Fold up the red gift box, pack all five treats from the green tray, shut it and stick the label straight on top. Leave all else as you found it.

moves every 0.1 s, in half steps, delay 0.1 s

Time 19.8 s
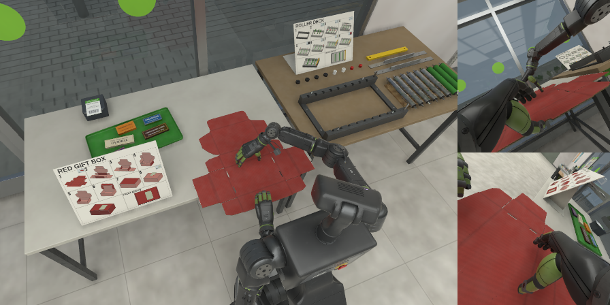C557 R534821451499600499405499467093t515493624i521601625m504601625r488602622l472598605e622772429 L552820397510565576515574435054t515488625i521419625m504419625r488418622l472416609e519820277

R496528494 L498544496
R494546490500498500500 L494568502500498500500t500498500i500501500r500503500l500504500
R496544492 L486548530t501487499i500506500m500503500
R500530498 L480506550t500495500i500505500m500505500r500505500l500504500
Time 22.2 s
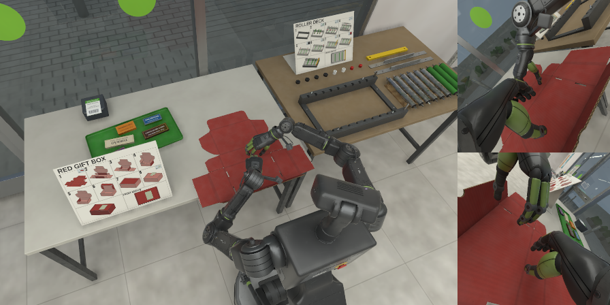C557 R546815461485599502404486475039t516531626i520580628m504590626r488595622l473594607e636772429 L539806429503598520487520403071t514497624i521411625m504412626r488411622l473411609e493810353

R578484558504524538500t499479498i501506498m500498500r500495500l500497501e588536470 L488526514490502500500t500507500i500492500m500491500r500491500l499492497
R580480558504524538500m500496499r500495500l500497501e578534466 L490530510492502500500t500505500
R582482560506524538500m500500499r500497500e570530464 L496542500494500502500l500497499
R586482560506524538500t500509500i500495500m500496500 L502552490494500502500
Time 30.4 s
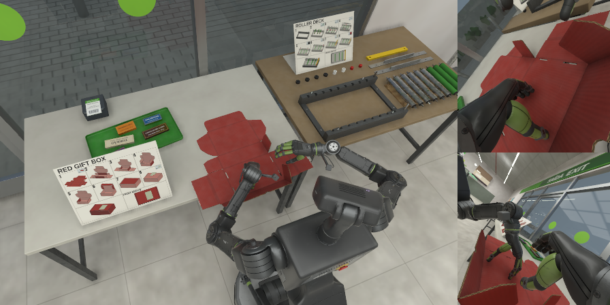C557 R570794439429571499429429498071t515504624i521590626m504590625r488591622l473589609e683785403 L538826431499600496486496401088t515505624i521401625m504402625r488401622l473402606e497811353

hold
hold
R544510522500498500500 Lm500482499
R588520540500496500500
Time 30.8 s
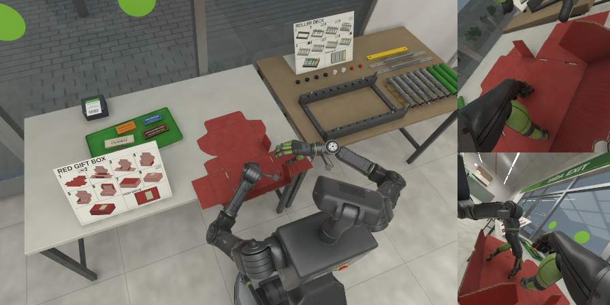C557 R571794439429571498429429498071t515504624i521590626m504590625r488591622l473589609e684786402 L538826431499600496486496401088t515505624i521401625m504402625r488401622l473402606e497811353

R610522550500496500500e538486468
R612524552498496500500e530484478
R606542552498496502500e512510478
R598564548500498506500e490544476
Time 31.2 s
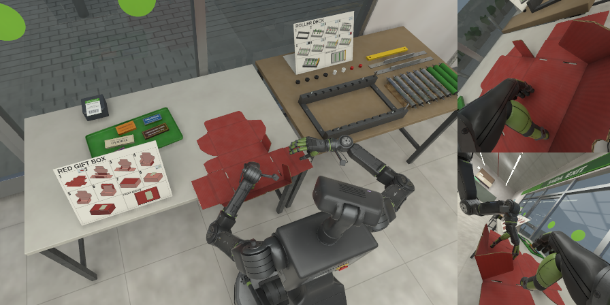C557 R591798448429570497430429496071t515504624i521590626m504590625r488591622l473589609e689784397 L538826431499600496486496401088t515505624i521401625m504402625r488401622l473402606e497812353

R598576542498500508500e484548478 Lm500483500
R594582534498500508500e474550484
R560608522498500512500
R516630506498498514500
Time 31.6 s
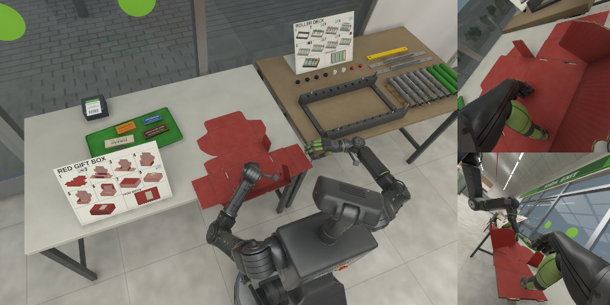C557 R613812456425566497434425496071t515504624i521590626m504590625r488591622l473589609e686793393 L538826431499600496486496401088t515505624i521401625m504402625r488401622l473402606e497812353

R460590486498498510500
R424526474
R440472478500500498500e514500484
R476442492500500496500
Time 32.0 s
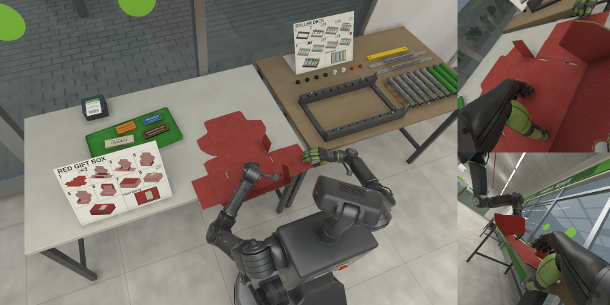C557 R608829453420560495441420496071t515504624i521590626m504590625r488591622l473589609e676804391 L538826431499600496486496401087t515505624i521401625m504403625r488401622l473402606e497812353

R494426502500500494500
R488420502500500492500
R470414502500500488500
R452410500500500484500e522454526
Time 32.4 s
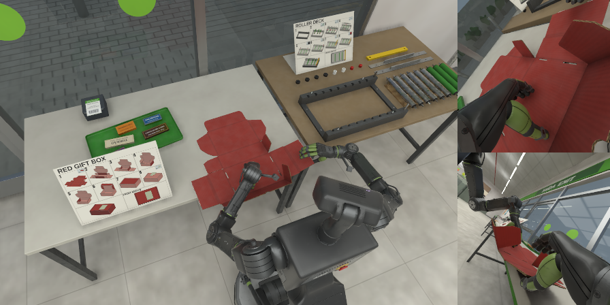C557 R604814452422563496437422496071t515503624i521590626m504590625r488591622l473589609e683799391 L538826431499600496486496401088t515505624i521401625m504402625r488401622l473402606e497812353

R440414498500500486500e512456532 Lm501483500
R432424494500502490500
R422436492t500502501
R416446488t500503501
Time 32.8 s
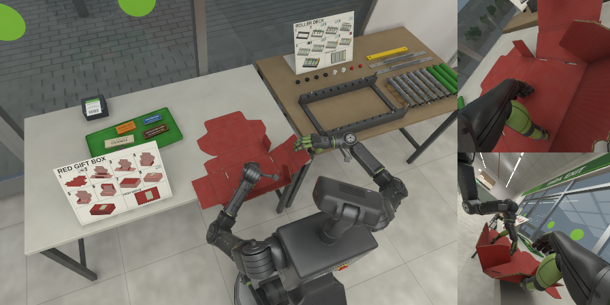C557 R593797451429571496430429496073t515502624i521590626m504590625r488591622l473589609e685790397 L538826431499600496486496401088t515505624i521401625m504402625r488401622l473402606e497812354

R412454482
R410466478t500504500
R402490468t499504500e460506530 Lm500484500
R402504464500500498500e456508528
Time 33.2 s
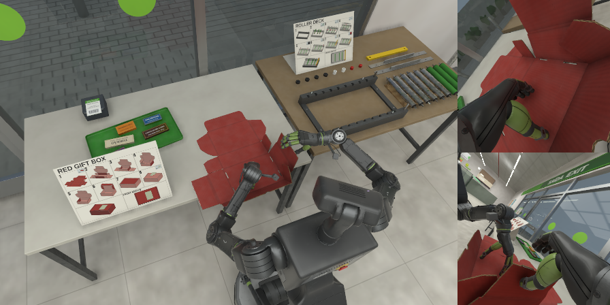C557 R575786446430571496429430496072t515503625i521590626m504590625r488591622l473589609e678790405 L538826431499600496486496401088t515505624i521401625m504402625r488401622l473402606e497812354

R432456480502498480500e450482548
R464402500502502462500t500498500i500502500m500503500r500502500l500505498e436454568 L498528498
R476432502498518460500t500497500e456454552 L500490494492500500500
R472506492492534468500t501495500i500504500m500504500r500504500l499506498e484474522 L498444492500498498500t500497500i500503500m500493501r500503500l500501501
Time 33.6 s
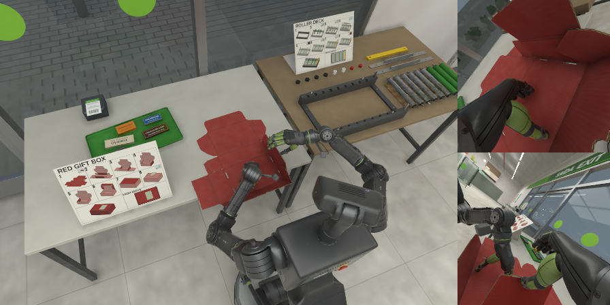C557 R561777442441580497420440495070t514505625i521590626m504590625r488591622l473590609e666786415 L538826431499600496486496401088t515505624i521401625m504402625r488401622l473402606e497812354

R470544482492540474500 L490408498510500496500t500492501i500504501m500511500
R470540476494542476500t501495500i500504500m500503500r500504500l499505498 L476404500516506496500t500481502i500510502m500519501r500505500l500503501
R468536474494544476500 L442432506524518496500t500498500i500503500m500508500
R464536478494544476500t500496500i500503500m500504500r500503500l500503499 L408462512532528496500t500501499m500504500r500504500l500503501
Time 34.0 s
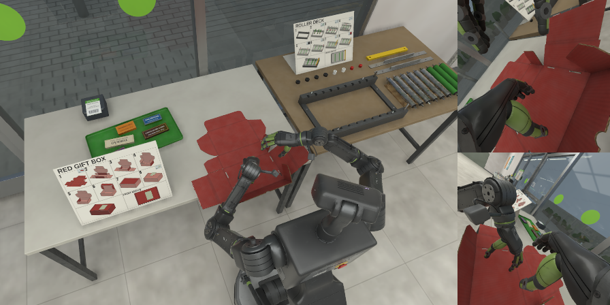C557 R555782440460591505411460521080t515500625i521595626m504594625r488595622l472596607e662782420 L536811431501600502485502401077t515496626i521406626m504402626r488404622l473404607e494808357

R460538478492544476500 L390478514536534494500i500498498m500503499
R460540478492542476500 L388478512536536494500i500499500m500501500r500504500l500503501
R472554484494532478500 L390474510536536494500t500486500i500507501m500505500r500504500l500503501
R486574494496522484500 L394474512536534494500t500496500i500505500m500505500r500505500l500505502
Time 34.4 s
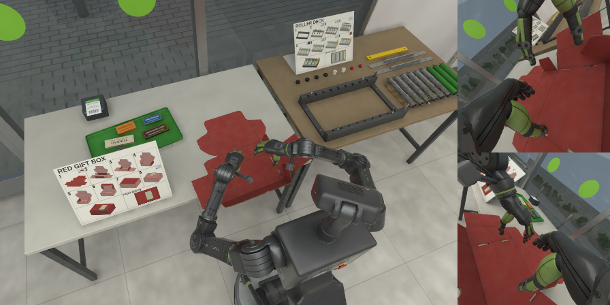C557 R548791435479597509417477550087t515496625i521598626m504598625r488598622l472598606e647783424 L515805435508596526463527411075t515497625i521407625m504407625r488408622l473407608e479806343

R498592500496512488500 L398492520536528494500t500498500i500502500r500504500
R506602504496504492500 L400516528536520492500i500501499m500504500
R504606506494500494500 L400532534534516488500t500496500m500501500
R502602504494498494500 L404530536532514488500t501485499i500507500m500503500
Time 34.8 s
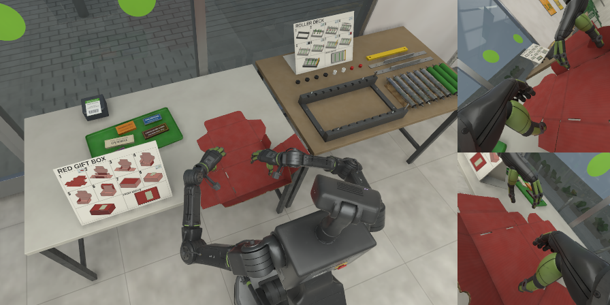C557 R546810435490599508421487560087t515496625i521598626m504598625r488598622l472598606e643790421 L492803440520586547448550431065t515492625i521412626m504412625r488414622l472412609e473803334

R500566502 L438518524522508494500t500498500i500502500m500502500
R500522500500500498500 L478506508t500505500m500501500
hold
hold
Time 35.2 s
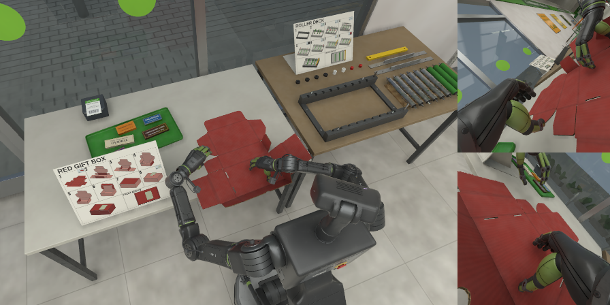C557 R546824436493600505420492560087t515496625i521598626m504598625r488598622l472598606e644795417 L479807446529576558448563443058t515489625i521415625m504415625r488414622l473412610e476804338

hold
hold
R504498498
R506496496 L506498500
hold
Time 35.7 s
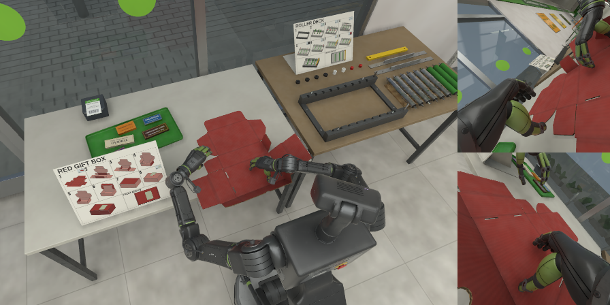C557 R546824435493600505420492560087t515496625i521598626m504598625r488598622l472598606e644795417 L479807446528576558448563443061t515491625i521415625m504414625r488414622l473412610e476804338

R502496498
hold
hold
R502510500 L502516500
R502522500500500498500 L502534502
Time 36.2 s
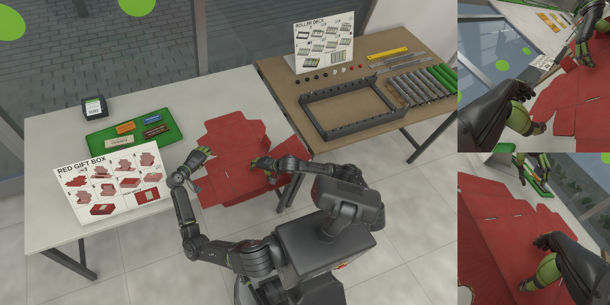C557 R547824435493600505420492560087t515496625i521598626m504598625r488598622l472598606e644795417 L479807446528576558447563443061t515491625i521415625m504414625r488414622l473412610e476804338

R504518496512500504500 L504540504
R504506490526500510500 L504538504
R506506486528500512500 L504540502
R504504488524500510500t500501500 L506536502
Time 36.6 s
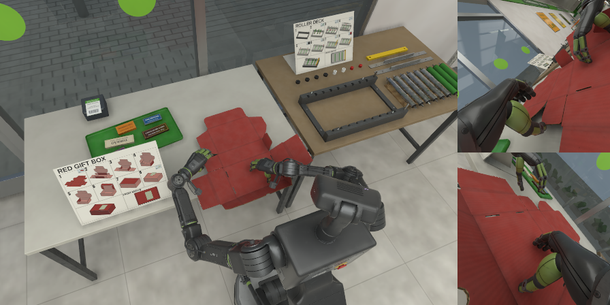C557 R547827435491599514421484559088t515495625i521598626m504598625r488598622l472598606e646798415 L480815447528576558447563443061t515491625i521415625m504414625r488414622l473412610e478807339

R502504492514500506500 L520522510502504498500
R502504496506500502500 L536510518504510496500
Rt502501500 L542500524504516494500
R502504500498500498500m500499500e500494506 L538498522504516492500t500501500
